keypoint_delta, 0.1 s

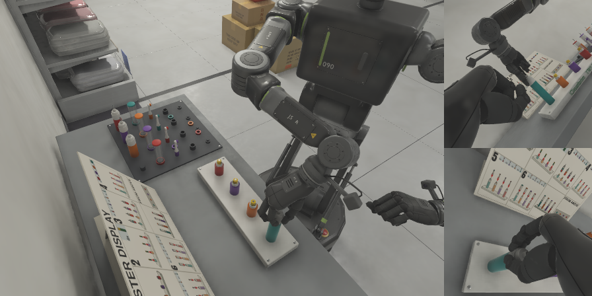R 150 608 353, 0 100 -1, -97 0 -23, 11, tips 24 36 122, 24 57 124, 7 66 126, -10 43 56, -22 42 51. L 387 624 370, -79 61 -10, 62 77 -15, 0, tips 35 -65 102, 21 -42 64, 6 -40 64, -10 -38 59, -22 -37 55. Base. Camera 741, 1 72 70, 100 -2 0

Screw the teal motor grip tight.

R499501505488499500510499505t499501499i499500500m500498499r500500500l500500500 L500500501500499499500499499t500500499i500500500m500500500r500500500l500500500 B500500500
